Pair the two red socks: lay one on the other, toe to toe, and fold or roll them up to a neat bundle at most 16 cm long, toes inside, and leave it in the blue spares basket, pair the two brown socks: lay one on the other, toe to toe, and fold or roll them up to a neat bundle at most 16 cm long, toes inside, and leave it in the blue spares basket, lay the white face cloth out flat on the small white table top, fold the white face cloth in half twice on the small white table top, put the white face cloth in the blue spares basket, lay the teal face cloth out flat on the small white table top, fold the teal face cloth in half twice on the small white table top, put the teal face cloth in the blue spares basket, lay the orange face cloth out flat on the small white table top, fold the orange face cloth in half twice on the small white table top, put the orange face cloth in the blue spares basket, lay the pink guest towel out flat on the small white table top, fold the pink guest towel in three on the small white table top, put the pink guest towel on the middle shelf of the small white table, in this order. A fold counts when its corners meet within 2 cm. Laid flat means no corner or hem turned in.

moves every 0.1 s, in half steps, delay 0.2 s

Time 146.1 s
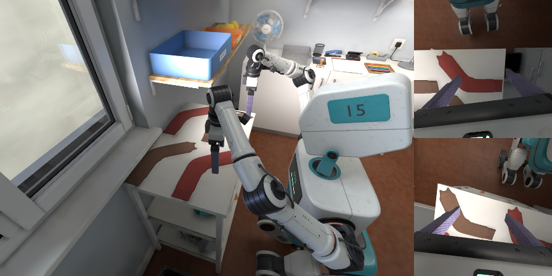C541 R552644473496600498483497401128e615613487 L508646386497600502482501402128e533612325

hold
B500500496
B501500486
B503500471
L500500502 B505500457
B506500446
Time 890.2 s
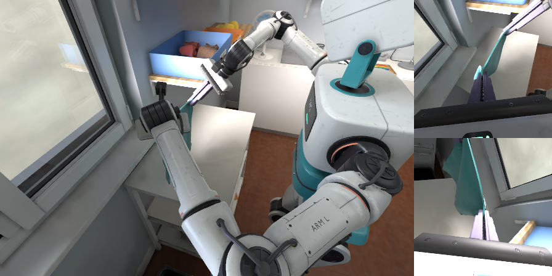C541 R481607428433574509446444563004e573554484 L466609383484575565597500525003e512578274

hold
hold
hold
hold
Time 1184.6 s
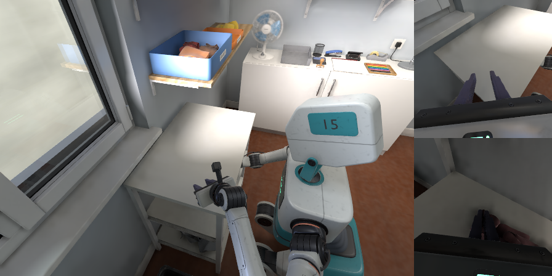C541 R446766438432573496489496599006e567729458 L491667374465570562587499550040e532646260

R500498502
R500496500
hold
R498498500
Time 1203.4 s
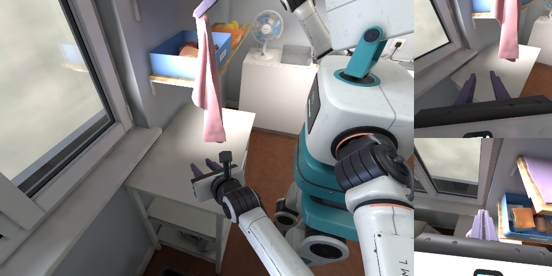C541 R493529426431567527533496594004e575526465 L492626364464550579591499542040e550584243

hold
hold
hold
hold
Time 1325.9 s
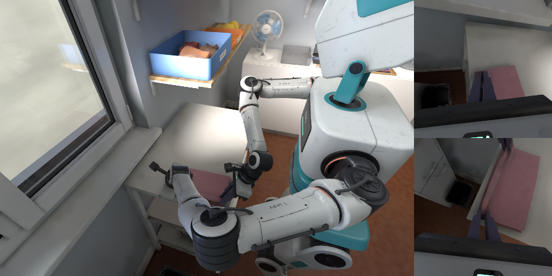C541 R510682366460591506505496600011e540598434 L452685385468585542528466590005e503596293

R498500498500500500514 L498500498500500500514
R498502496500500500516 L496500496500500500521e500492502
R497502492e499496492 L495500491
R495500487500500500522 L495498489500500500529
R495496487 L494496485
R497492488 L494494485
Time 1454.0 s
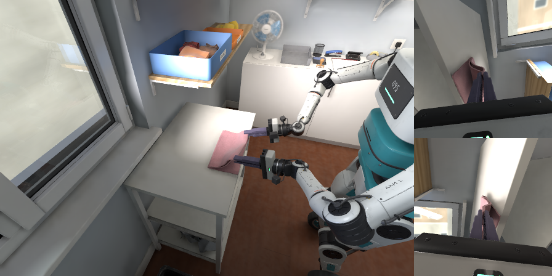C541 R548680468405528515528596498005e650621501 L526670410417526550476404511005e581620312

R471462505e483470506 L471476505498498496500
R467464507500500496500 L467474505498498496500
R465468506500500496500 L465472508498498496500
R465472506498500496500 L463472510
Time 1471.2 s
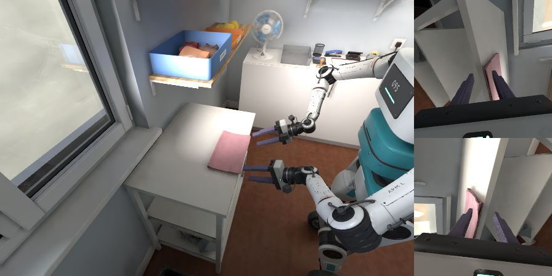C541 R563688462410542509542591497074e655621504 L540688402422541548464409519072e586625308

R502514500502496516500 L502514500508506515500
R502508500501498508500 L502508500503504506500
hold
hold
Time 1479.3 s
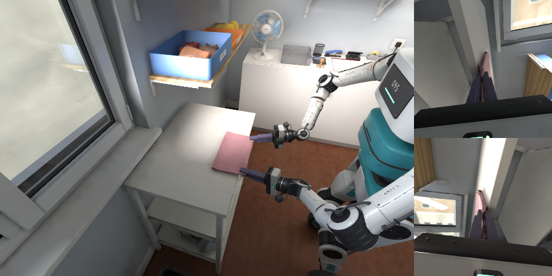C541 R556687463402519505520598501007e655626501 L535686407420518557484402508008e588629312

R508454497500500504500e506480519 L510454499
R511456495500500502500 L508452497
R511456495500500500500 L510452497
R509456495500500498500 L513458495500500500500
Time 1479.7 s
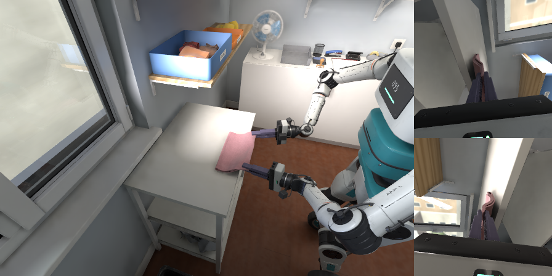C541 R558678463402517505517598501007e656623504 L537678406419516557485401507008e587627309

R511458495500500498500 L515460496498500498500
R515460496500500498500 L517458496498500498500
R519460496498500496500 L519458496498500498500
R521460494499500494500e508474517 L521460494496500496500e493478487
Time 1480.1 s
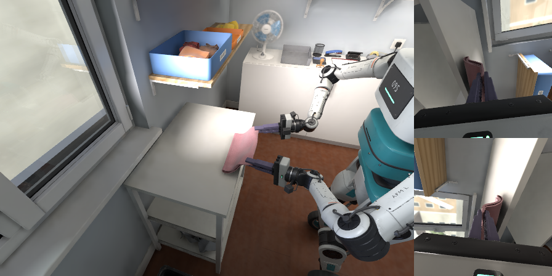C541 R561669461402520505520598501007e658619508 L540668405420518557483402508008e586623305

R523462492501500494500e508474517 L521460492496498496500
R523464492501500494500e508476515 L521464492496500496500
R521472496501500494500 L517472492496500496500
R515482496500500496500 L513480495498500496500
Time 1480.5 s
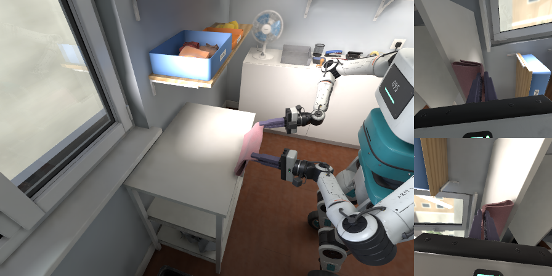C541 R566660460403525504525597501007e661613512 L544660404420523556480403511008e584618301

R506490497 L506490499
hold
hold
L500500500
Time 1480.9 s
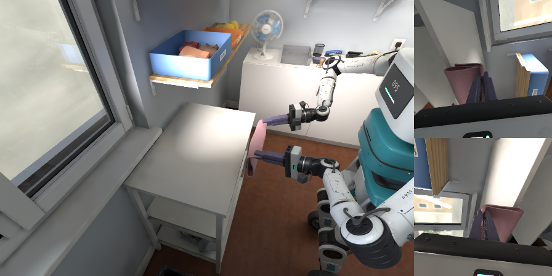C541 R568657459404527505527596501007e662610513 L547656403421525556478403512008e584616299

hold
L500500500498500500500
hold
hold
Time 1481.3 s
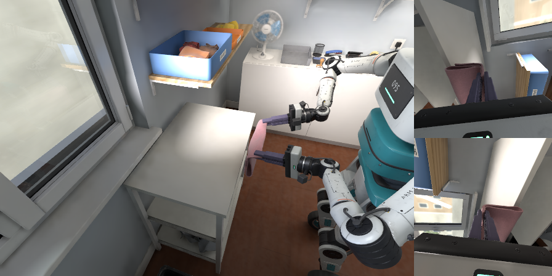C541 R568657459404527505527596501007e662610513 L547656403421525556478403512008e584616299

hold
hold
hold
hold
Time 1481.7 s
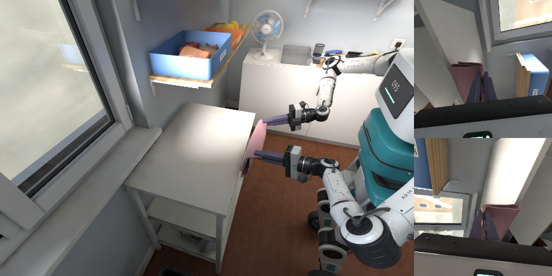C541 R568657459404527505527596501007e662611513 L547656403421526556478403513008e584615299

hold
hold
hold
hold
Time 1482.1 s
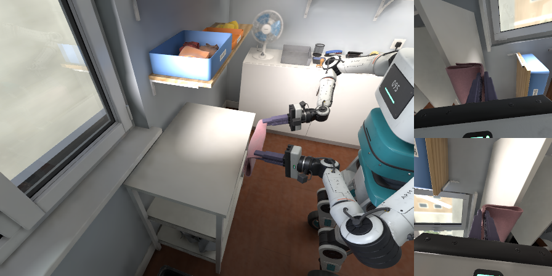C541 R568657459404527505527596501007e662611513 L547656403421526556478403513008e584615299

hold
hold
hold
hold
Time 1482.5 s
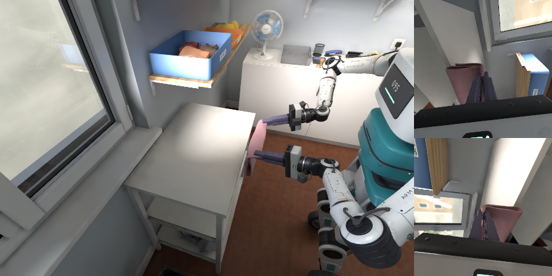C541 R568657459404527505527596501007e662611513 L547656403421526556478403513008e584615299

hold
hold
hold
hold
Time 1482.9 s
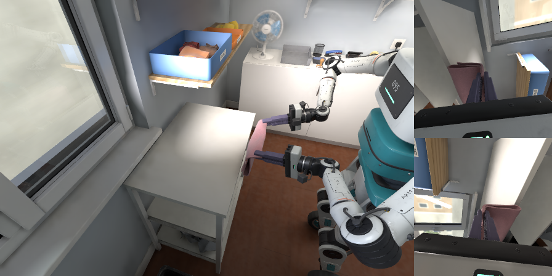C541 R568657459404527505527596501007e662611513 L547656403421526556478403513008e584615299

hold
hold
R500504500 L500504500
R500512500e500510500 L500512500e500510500
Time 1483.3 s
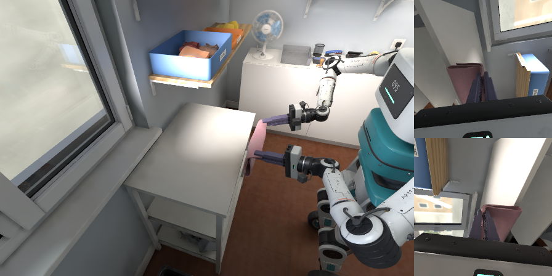C541 R568657459404527505527596501007e662611513 L547656403421526556478403513008e584615299

R500522500e500520502 L500520500e498520498
R500528500e500528502 L500526500e498530498
R500532500e500534502 L500532500e500534498
R500540500e502540500 L500540500e500538500
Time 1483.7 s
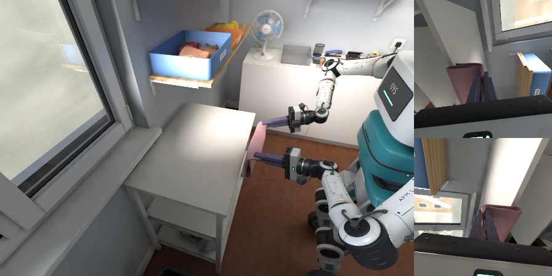C541 R568660459404527504527596501007e662613513 L547660403421526556478403513008e584618299

R500548500e500544498 L500548500e502542500
R500548500e500544498 L500550500e502544500
R500542500e500540500 L500542500e500540500
R500538500e500538500 L500538500e500538500
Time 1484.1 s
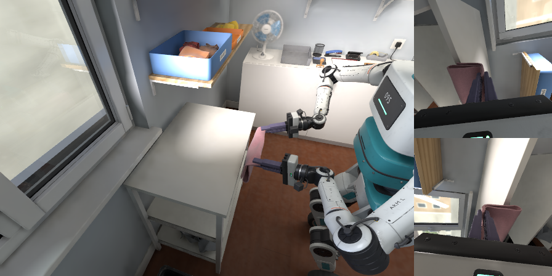C541 R568670459404527504527596501007e662622513 L546669403421526556478403513008e584626299

R500538500e500538500 L500536500e500538500
R500538500e500538502 L500536498e500538498
R500538500e500538502 L500538498e500538498
R502540500e502540500 L500542500e500540500
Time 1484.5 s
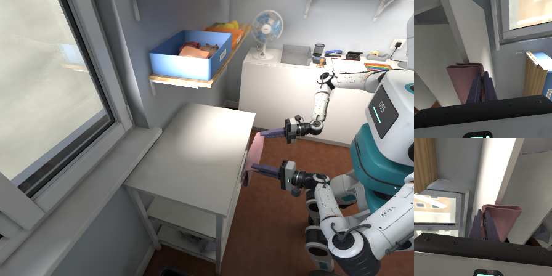C541 R568680459404527504527596501007e662633513 L547679403421526556478403513008e584637299

R500540502e502538500 L500540500e500540502
R500538502e500538502 L500538500e500538500
R500540500e500540500 L500540500e500540500
R500540500e500540500 L500540500e500540500
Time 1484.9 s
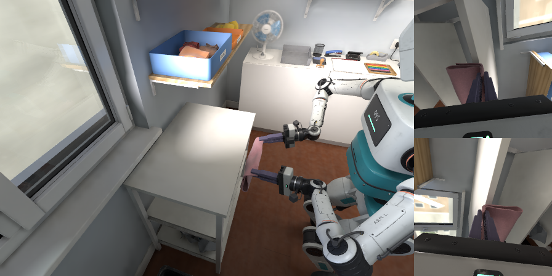C541 R568687459404527505527596501007e662639513 L547687403421526556478403513008e584644299

R500538500e500538500 L500538500e500538500
R500538500e500538500 L500538500e500538500
R500538500e500538500 L500538500e500538500
R500538500e500538500 L500538500e500538500
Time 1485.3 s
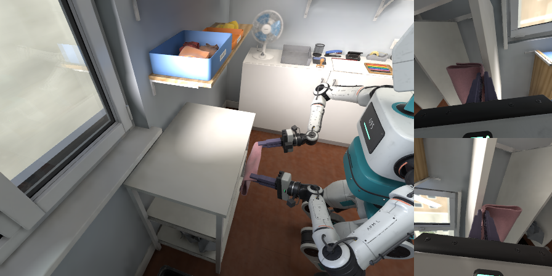C541 R568696459404527505527596501007e662648513 L546695403421526556478403513008e584653299

R500536500e500538500 L500536500e500538500
R500536500e500538502 L500536500e498538500
R500540500e500540502 L500540500e498540500
R500544500e500542500 L500542500e500542500
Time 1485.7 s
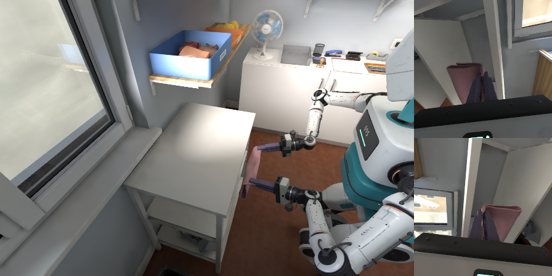C541 R568706459404527504527596501007e662658513 L546705403421526556478403513008e584663299

R500542500e500542500 L500542500e502542500
R500538500e502538500 L500538500e500538500
R500536500e502536500 L500538500e500536500
R500534500e500534500 L500534500e500536500
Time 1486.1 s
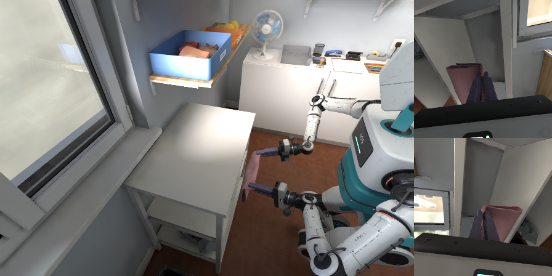C541 R568714459404527505527596501007e662665513 L546713403421526556478403513008e584670299

R500536500e500536502 L500536500e500536498
R502538500e500538500 L500538498e500538500
R502538500e500538500 L500538500e500538500
R500536500e500536500 L500536500e500536500
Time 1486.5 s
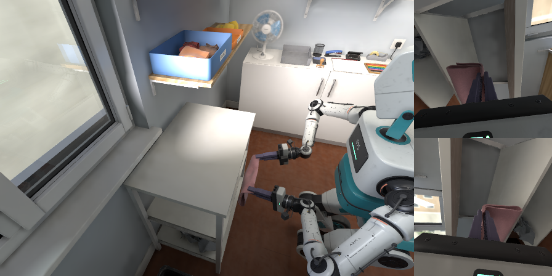C541 R568722459404527504527596501007e662673513 L546721403421526556478403513008e584678299

R498534500e500536500 L500534500e500536500
R500536500e500536500 L500536500e500536500
R500536500e500536502 L500534500e498536500
R500528500e500534504 L500530500e496534498
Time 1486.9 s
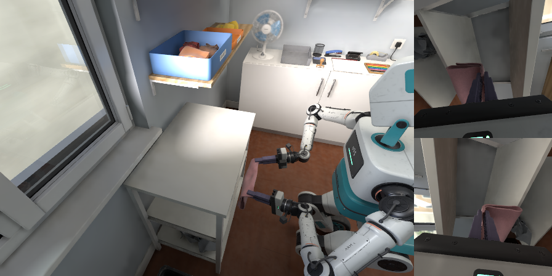C541 R568730459404527505527596501007e662682513 L546729403421526556478403513008e584687299

R500520500e502526504 L500520500e498526498
R500510500e502514502 L500510500e500514498
hold
hold
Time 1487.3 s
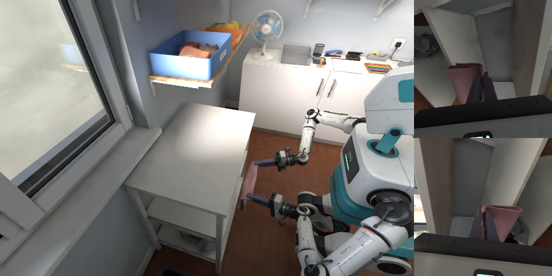C541 R568735459404527505527596501007e662689513 L546734403421526556478403513008e584694299

R500502500
hold
hold
hold
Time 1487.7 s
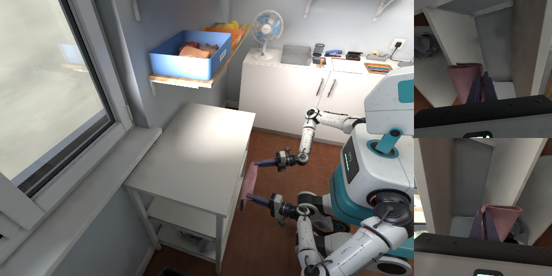C541 R568736459404527505527596501007e662689513 L546735403421526556478403513008e584694299

hold
R490492503 L490494501
R479484508 L477486504
R467478511498500500500 L463478508
R458478514 L457476511502500498500
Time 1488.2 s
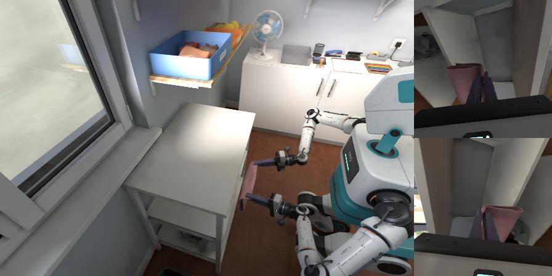C541 R566734460404527505527596501007e662689513 L545734403421526556478403513008e584694299

R452482517 L454482515
R450490519 L454490517500500500500
R450498521e477488493 L450494519e484486518
R452502519 L448500517e486488519
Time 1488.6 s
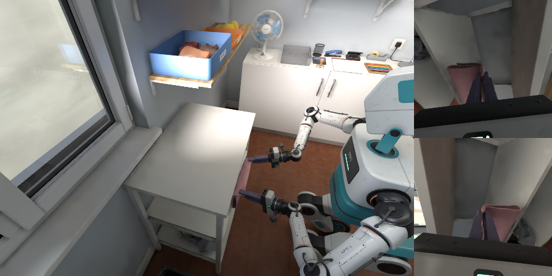C541 R557730463404527504527596500007e659686514 L535730406421526556477403512008e582691300

R450502517 L450504517500500502500e490496517
R450502515502500502500 L452506515502500502500e492500519
R450502515 L452504515e490496519
R450502515 L450502517
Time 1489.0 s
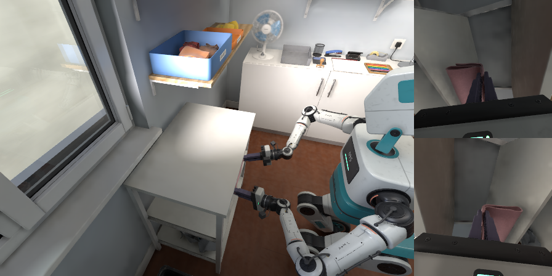C541 R546731467404527504527596500007e655684512 L524730410421525556478403512008e579689304

R450502515500500502500 L448504517500500502500
R450506517 L448504517
R452510519 L450504517
R452508517500500502500 L450504517502500502500
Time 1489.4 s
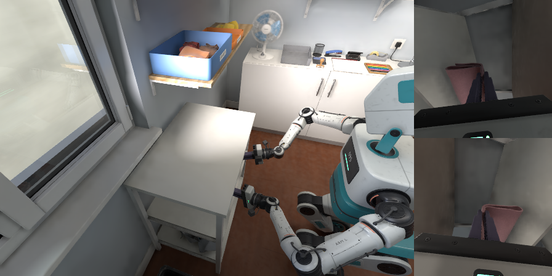C541 R535731471403525504525597501007e649685509 L513731414421524556479403511008e577689309

R452508517e472504479 L450506517
R450506515 L450510515
R450502515 L450506515
R452504517 L450506513e493498531
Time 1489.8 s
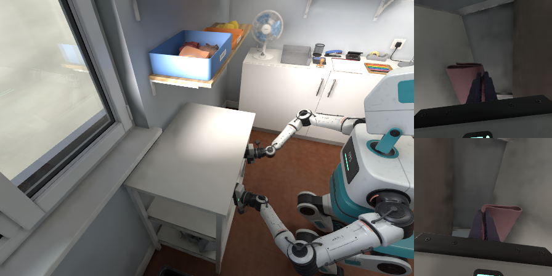C541 R522733475403524504524597501007e643686504 L500732419420522556480403510008e576690316

R452504519 L450506513e492496533
R450504519 L452506515
R450504517 L450504515
R452504515 L452502515
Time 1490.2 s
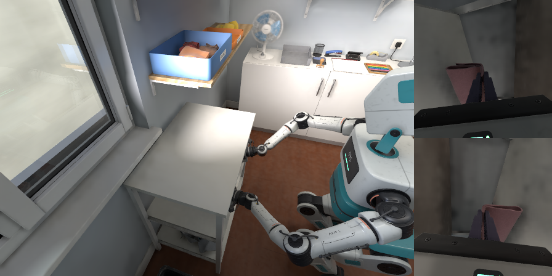C541 R512734478403524504524597501007e638687500 L491734422420522556480403510008e574690322

R461502510 L463500512
R473500507 L475500507
R487498505 L485498504
R496500504
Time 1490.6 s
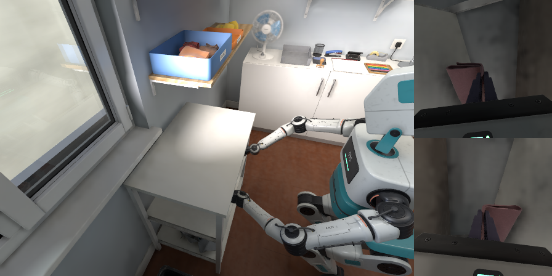C541 R503735481403524504524597501007e633689493 L481734425420523556480403511008e574691330

hold
L500500498
hold
hold
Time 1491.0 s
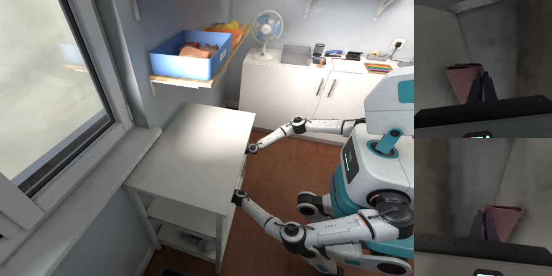C541 R502735482403524504524597501007e632689492 L480734425420523556480403510008e574691332

hold
hold
hold
hold
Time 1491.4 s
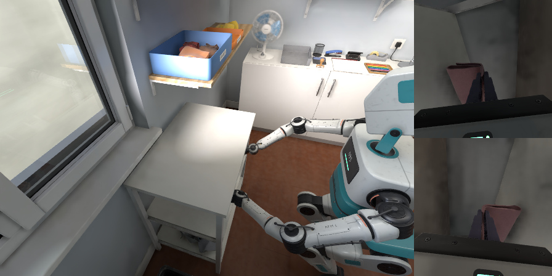C541 R502735482403524504524597501007e632689492 L480734425420523556480403510008e574691332

hold
hold
hold
hold
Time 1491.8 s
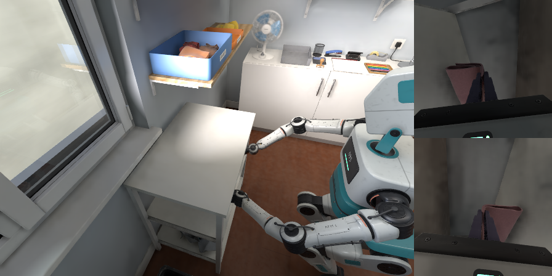C541 R502735482403524504524597501007e632689492 L480734425420523556480403510008e574691332

R502508500 L502506500
R504516498 L502514498
R506524497e503512494 L506522499
R508526499e501512494 L510526497
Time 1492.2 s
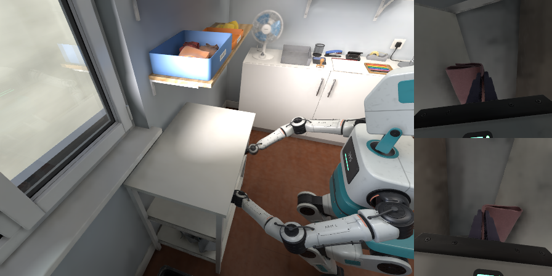C541 R502737482403524504524597501007e632691491 L480736425420523556480403510008e575692332

R512530497 L515528496
R517528496 L517526494
R519522494 L521524494
R521520494500502498500 L521522494498500498500
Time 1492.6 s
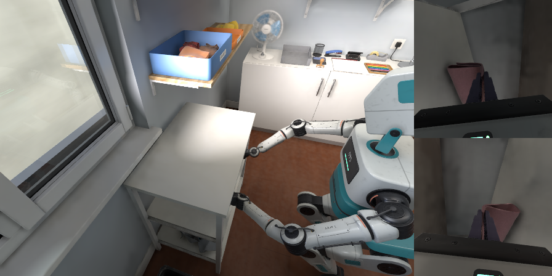C541 R504742481403524504524597501007e632693490 L483741424420523556480403511008e576695332

R523518492 L523522494e501500490
R525520493500500498500 L525522495
R525520493 L525520495500500498500
R525516493500500498500 L523518492498500498500
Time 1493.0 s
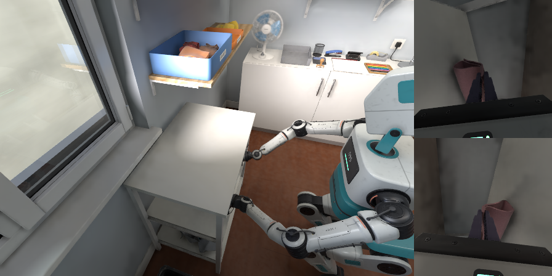C541 R509746479403525505525597500007e635695492 L488746423421524556479403511008e577697330

R525516491 L523518490
R525518491500500498500 L525520491
R525518491 L527518493500500498500
R525516491498500498500 L527516493
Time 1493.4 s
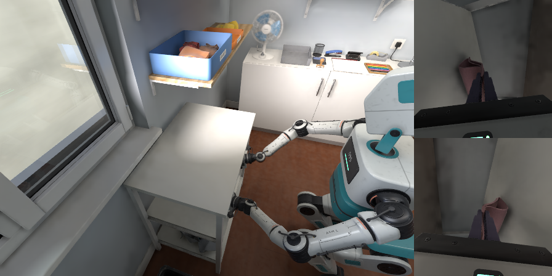C541 R515751477404527505527596500007e639697494 L494751421421525556478403512008e578699326

R525518493 L525518493498500498500
R525518491500500498500e507500507 L525518493
R525518491 L525516493
R523516492 L525514493
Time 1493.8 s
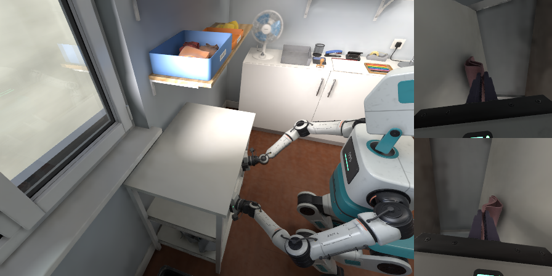C541 R521755475404528505528596500007e641698496 L499754419421527555476404513008e580701323

R525518495 L525514491498500498500
R523512494 L523514492
R519510494 L519512494500500500500
R515508496 L513508495e502500496
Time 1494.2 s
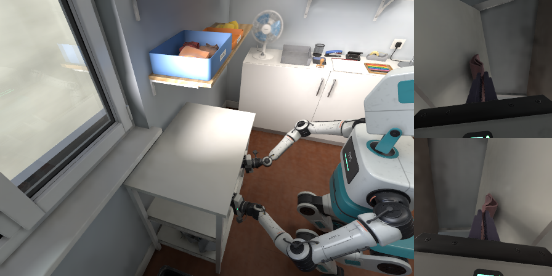C541 R525758474404528505528596500007e643699497 L504757417421528555476404513008e581702321

R508504499 L506504497
hold
hold
hold
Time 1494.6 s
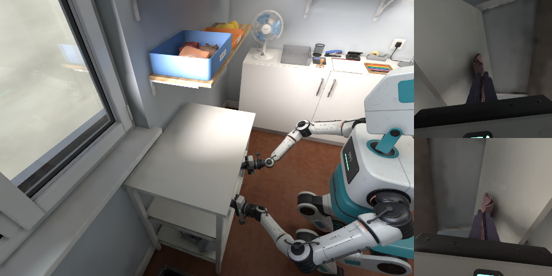C541 R528759473404528505528596500007e645700497 L507759416421527555476404513008e581703320

R502506498500500496500 L504506498498500498500
R506510497499500494500 L506512499496500496500
R510516497499500490500 L508518497495500491500
R510520499500500486500 L510522497493500487500
R510524499498500480500 L510524497490500483500
